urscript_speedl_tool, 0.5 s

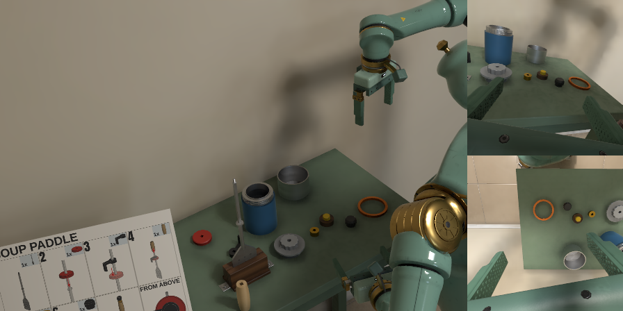R 260 892 1369, 0 100 0, -72 0 -70, 110. L 184 1130 1094, -24 10 97, 97 0 24, 110. Base. Camera 1223, -6 59 81, 99 10 0

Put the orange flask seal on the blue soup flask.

speedl(in_tool([0.000, 0.000, 0.000, 0.00, 0.00, 0.00]), a=5) # right
rq_move(0) # right
speedl(in_tool([0.000, 0.000, 0.000, 0.00, 0.00, 0.00]), a=5) # left
rq_move(0) # left
set_base([0.125, 0.129, 0.022])
